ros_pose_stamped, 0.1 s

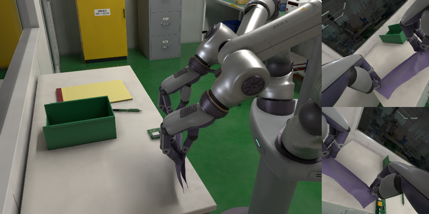R 455 271 134, 0 3 -100, 99 17 1, 0, tips 16 45 138, 23 57 139, 5 57 138, -12 53 134. L 439 442 136, 1 -3 -100, -100 0 -1, 0, tips 17 -44 137, 23 -57 139, 6 -54 138, -12 -52 134. Camera 444 987 568, 6 -87 -49, -100 -7 0
right_pose: {position: {x: 0.4553, y: 0.2709, z: 0.1342}, orientation: {x: -0.645, y: -0.764, z: -0.014, w: 0.010}}
right_gripper: {position: 0.0000}
right_thumb: {thumb_x: 0.0162, thumb_y: 0.0452, thumb_z: 0.1375}
right_index: {index_x: 0.0229, index_y: 0.0575, index_z: 0.1388}
right_middle: {middle_x: 0.0055, middle_y: 0.0565, middle_z: 0.1378}
right_ring: {ring_x: -0.0119, ring_y: 0.0530, ring_z: 0.1342}
left_pose: {position: {x: 0.4392, y: 0.4422, z: 0.1362}, orientation: {x: 0.707, y: -0.707, z: 0.015, w: 0.005}}
left_gripper: {position: 0.0000}
left_thumb: {thumb_x: 0.0167, thumb_y: -0.0436, thumb_z: 0.1374}
left_index: {index_x: 0.0229, index_y: -0.0573, index_z: 0.1388}
left_middle: {middle_x: 0.0055, middle_y: -0.0538, middle_z: 0.1380}
left_ring: {ring_x: -0.0119, ring_y: -0.0522, ring_z: 0.1339}

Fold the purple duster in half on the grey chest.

right_pose: {position: {x: 0.4147, y: 0.2658, z: 0.1348}, orientation: {x: -0.645, y: -0.764, z: -0.011, w: 0.011}}
right_thumb: {thumb_x: 0.0224, thumb_y: 0.0888, thumb_z: 0.1131}
right_index: {index_x: 0.0209, index_y: 0.0310, index_z: 0.1252}
right_middle: {middle_x: 0.0055, middle_y: 0.0439, middle_z: 0.1304}
right_ring: {ring_x: -0.0115, ring_y: 0.0530, ring_z: 0.1342}
left_pose: {position: {x: 0.3982, y: 0.4385, z: 0.1362}, orientation: {x: 0.707, y: -0.707, z: 0.015, w: 0.008}}
left_thumb: {thumb_x: 0.0226, thumb_y: -0.0858, thumb_z: 0.1146}
left_index: {index_x: 0.0209, index_y: -0.0307, index_z: 0.1258}
left_middle: {middle_x: 0.0055, middle_y: -0.0410, middle_z: 0.1308}
left_ring: {ring_x: -0.0124, ring_y: -0.0521, ring_z: 0.1340}
